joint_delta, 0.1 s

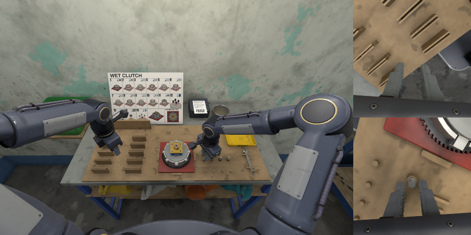R joints 13 45 28 107 -54 51 -69, 448 -147 45, 0 0 -100, 87 49 0, 20. L joints 23 19 28 109 -34 60 -22, 413 245 164, 0 0 -100, -71 -70 0, 24. Torso joints 588. Base. Camera 54 -1 723, 70 -1 -72, -1 -100 0

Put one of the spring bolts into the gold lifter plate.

R498499498504495494505480 B500500500
